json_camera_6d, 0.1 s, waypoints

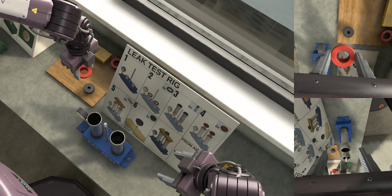R 62 178 708, -53 1 85, -63 67 -40, 64. L -205 -90 878, -10 44 89, 61 -68 40, 49. Base. Camera 970, 10 -44 -89
{"right": {"position": [0.062, 0.178, 0.708], "rotation": [0.570, 0.742, 0.353, -0.625, 0.670, -0.400], "gripper": 0.064}, "left": {"position": [-0.205, -0.090, 0.878], "rotation": [-0.786, -0.585, 0.200, 0.611, -0.682, 0.402], "gripper": 0.049}, "base": [0.000, 0.000, 0.000]}

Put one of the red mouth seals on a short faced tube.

{"right": {"position": [0.062, 0.178, 0.708], "rotation": [0.570, 0.742, 0.353, -0.625, 0.670, -0.400], "gripper": 0.064}, "left": {"position": [-0.189, -0.039, 0.840], "rotation": [-0.786, -0.583, 0.205, 0.610, -0.682, 0.403], "gripper": 0.039}, "base": [0.000, 0.001, 0.000]}
